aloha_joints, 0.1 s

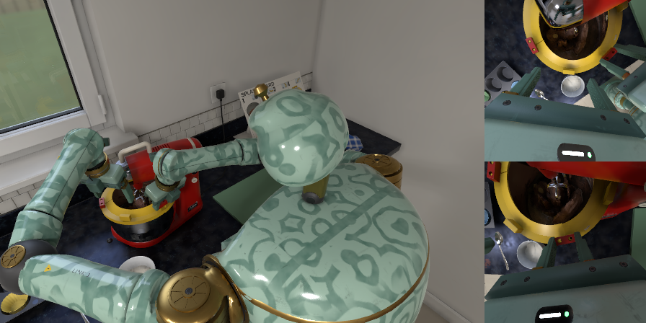R joints 79 -2 -79 80 88 -109 -78, 499 91 210, 39 8 -92, 20 -98 0, 35. L joints 87 40 -73 86 122 -112 31, 541 208 277, 13 -16 -98, -77 -64 0, 90. Torso joints 460. Base. Camera -191 335 899, 62 -50 -61, -63 -78 0
[1.526, 0.692, -1.273, 1.498, 2.135, -1.948, 0.541, 0.82, 1.386, -0.038, -1.385, 1.402, 1.535, -1.900, -1.360, 0.32, 0.460, 0.000, 0.000, 0.000]

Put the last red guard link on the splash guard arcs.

[1.527, 0.692, -1.273, 1.497, 2.136, -1.949, 0.541, 0.82, 1.385, -0.040, -1.384, 1.396, 1.531, -1.896, -1.365, 0.00, 0.460, 0.000, 0.000, 0.000]
